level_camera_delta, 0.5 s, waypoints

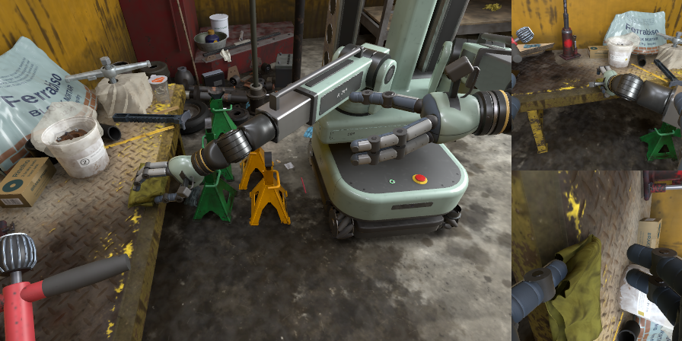R -278 529 508, -88 48 -7, -47 -88 -4, 49, tips 0 -34 145, 12 33 146, -12 33 147. L 147 265 388, -96 18 20, 20 0 98, 126, tips 0 75 145, 12 -74 147, -12 -74 147. Camera 1024, -3 68 73, 100 4 0

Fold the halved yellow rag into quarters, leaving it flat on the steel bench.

R502502508478512499489t500505500i500493500m500493500 L500500500
